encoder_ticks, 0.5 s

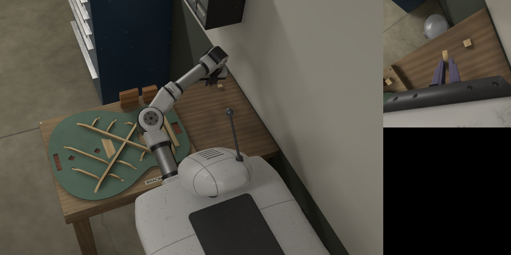R joints -11 111 83 78 86 90 -53, 790 -313 52, 30 -9 -95, -29 -96 0, 10. Torso joints 455. Base. Camera -342 365 1404, 54 -30 -78, -40 -91 7
1925,3309,2990,2941,3022,3068,1448,10,455,0,0,2048

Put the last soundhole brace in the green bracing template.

1708,3271,2882,3171,2957,3052,1649,0,455,0,0,2048
